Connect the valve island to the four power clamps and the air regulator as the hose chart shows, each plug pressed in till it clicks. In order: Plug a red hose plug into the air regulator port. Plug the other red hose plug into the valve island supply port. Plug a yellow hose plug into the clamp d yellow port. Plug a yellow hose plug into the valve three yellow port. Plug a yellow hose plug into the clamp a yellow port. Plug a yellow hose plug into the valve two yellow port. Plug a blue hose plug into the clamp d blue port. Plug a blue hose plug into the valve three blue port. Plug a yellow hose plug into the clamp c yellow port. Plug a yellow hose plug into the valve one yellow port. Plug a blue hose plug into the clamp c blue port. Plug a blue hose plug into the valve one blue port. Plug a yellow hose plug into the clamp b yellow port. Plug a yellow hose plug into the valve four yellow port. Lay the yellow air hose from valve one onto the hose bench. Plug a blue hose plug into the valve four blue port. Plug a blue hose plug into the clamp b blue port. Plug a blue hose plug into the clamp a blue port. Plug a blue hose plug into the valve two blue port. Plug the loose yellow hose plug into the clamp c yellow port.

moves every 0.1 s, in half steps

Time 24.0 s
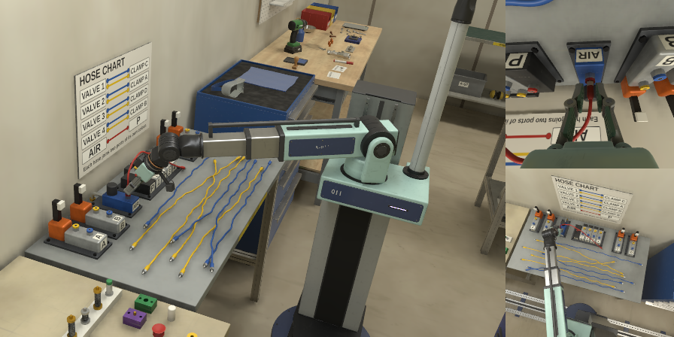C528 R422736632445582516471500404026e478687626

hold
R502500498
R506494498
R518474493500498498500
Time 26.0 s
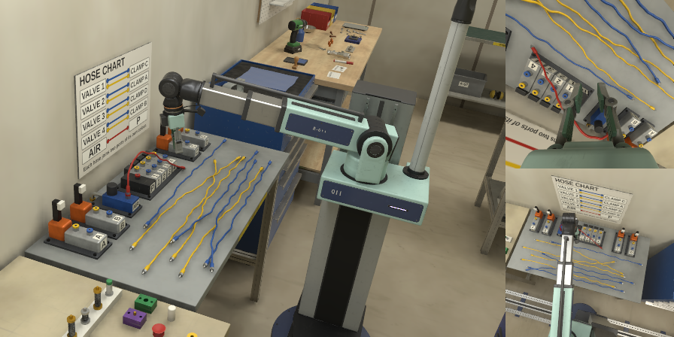C528 R455708665517598507538500407026e472655658

R479544599521462457500
R487566584523462459500
R494594570523464463500
R500612552521470471500
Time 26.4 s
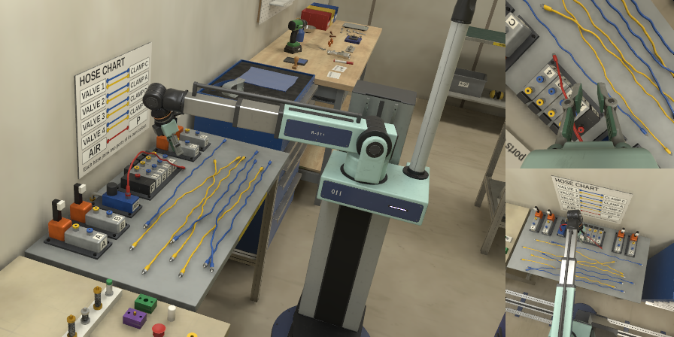C528 R453720679535591524556500417026e458666663

R503618532515478479500
R503604518510486488500
R502584508
R500556504
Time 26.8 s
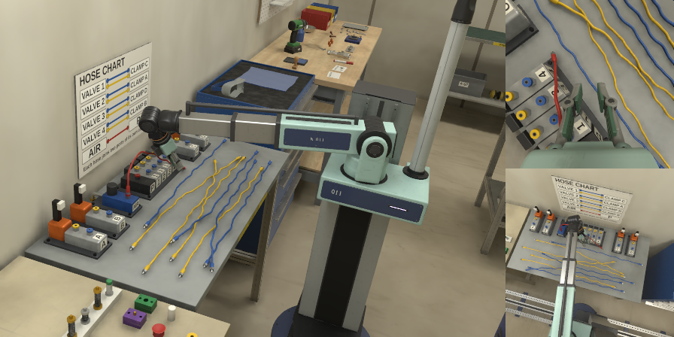C528 R453737682539586531563500422026e456684662

R500534500
R500516500
hold
hold
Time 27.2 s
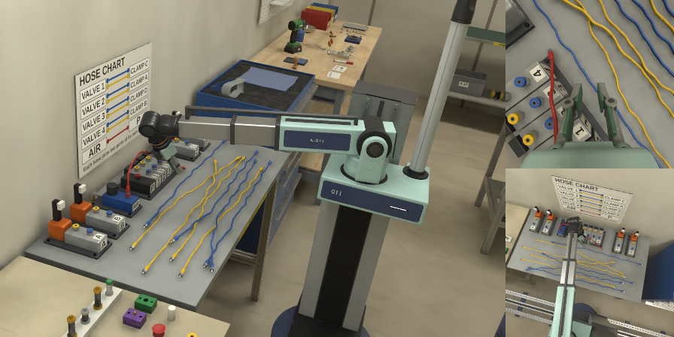C528 R453740682539586532563500422026e456688661

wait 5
R500502500
hold
hold
hold
R500500508500498500491
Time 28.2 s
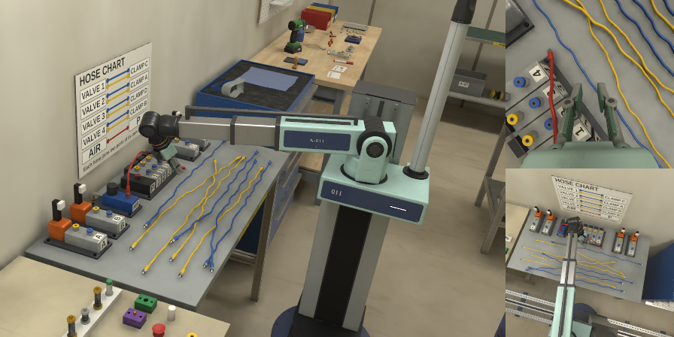C528 R453740682539586532563500422026e456688662

R501498518498494502500
R501494542494490506500
R504490562492484510500
R505488578490480512500
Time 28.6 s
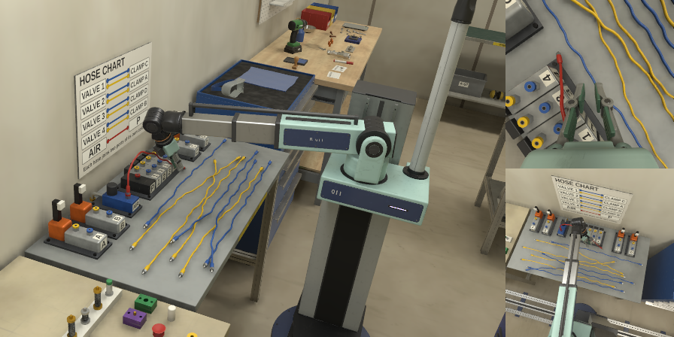C528 R453739689534589531568500426017e458687666

R507490584488478512500
R507492588488478510500
R507496588488478510500
R507506586488478510500
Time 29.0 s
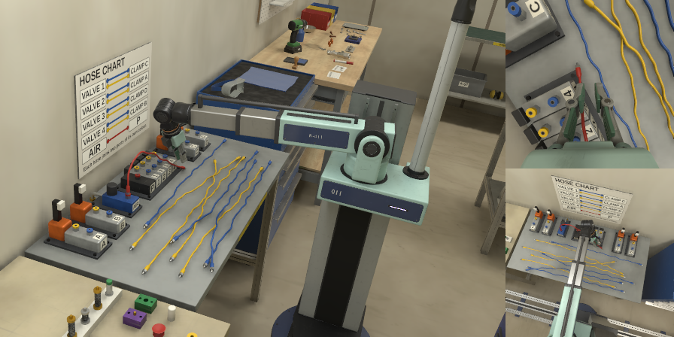C528 R455738703525593528576499436017e464684680

R507520580488480510500
R508542562492486508500
R509560540496492504500
R518562511
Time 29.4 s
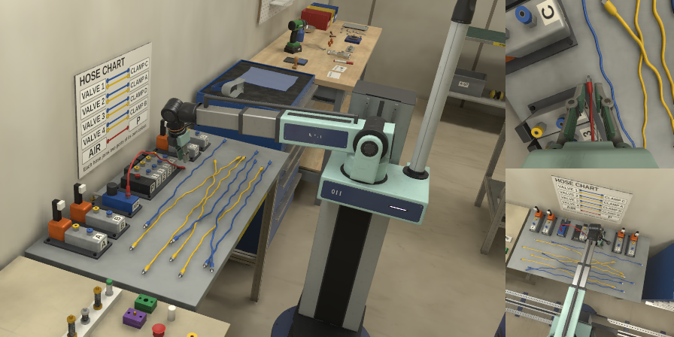C528 R456745713519595526581500442017e469687691

R528554491
R531534481508498496500
R529518477516498489500
R517508481522500485500
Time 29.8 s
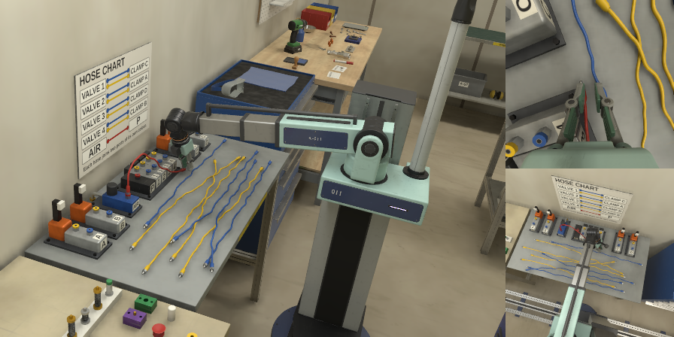C528 R461751710522593531582500443017e472694687

R508504490523500483500
R502502494523500483500
R500504498520500485500
R500504498516500489500
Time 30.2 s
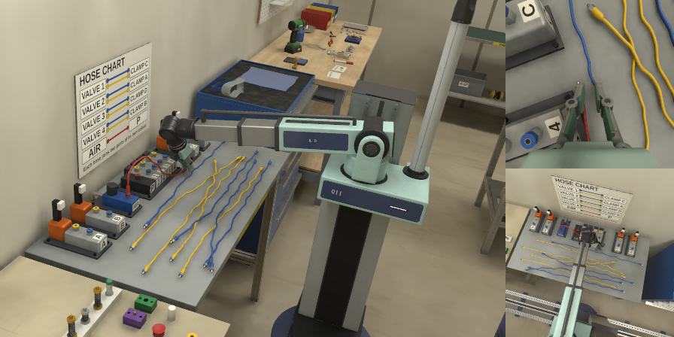C528 R461751709529586542582500443017e469698680

R500506500510500494500
R500506500506500496500
hold
R498508500
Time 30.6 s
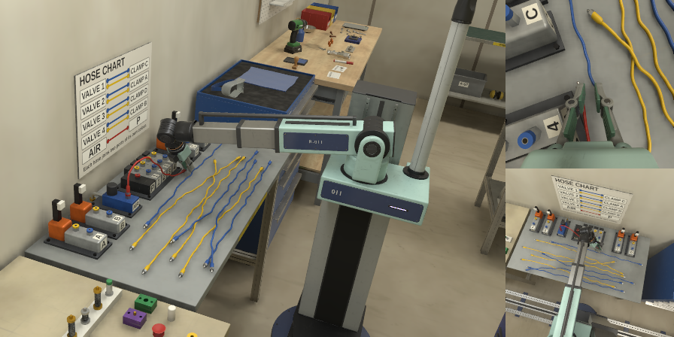C528 R461751709531583546582500443016e467699678

hold
hold
R498496502
R498484502
R500454502
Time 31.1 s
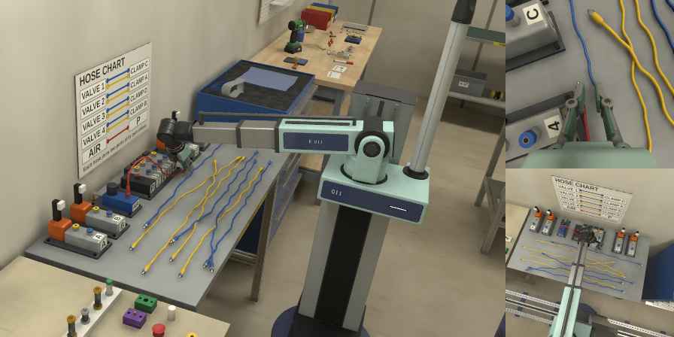C528 R461751709532583545582500443017e467699678

R500428500
R502418498
R500426500
R500448500
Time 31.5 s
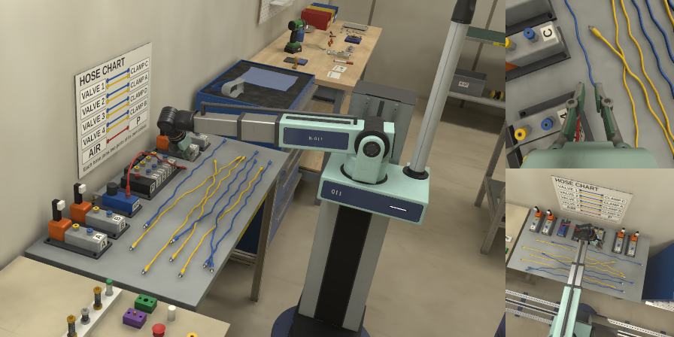C528 R461739709531584545582500443017e468688678

R500468500
hold
R500494500
hold
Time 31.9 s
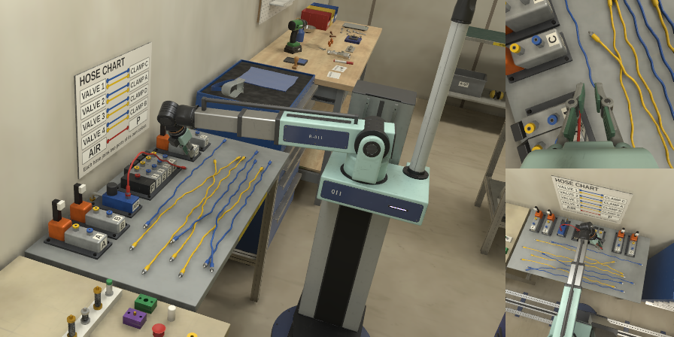C528 R461735709532584545582500443017e468685678

hold
hold
R500494496500504500500
R498488488498510500500
R493476472496520502500
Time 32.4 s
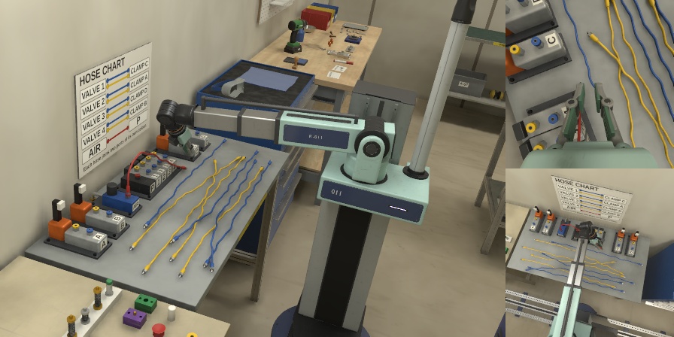C528 R461733708533584544580500440017e467684678

R491470458494530504500
R488474446494538506500
R488488442492542506500
R488502448494538506500
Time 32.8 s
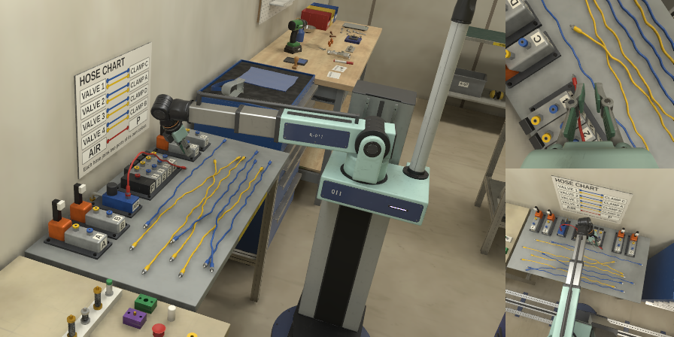C528 R459730699538586533566500425017e463680676

R491510460494532506500
R495512474496520504500
R498508486498512502500
hold
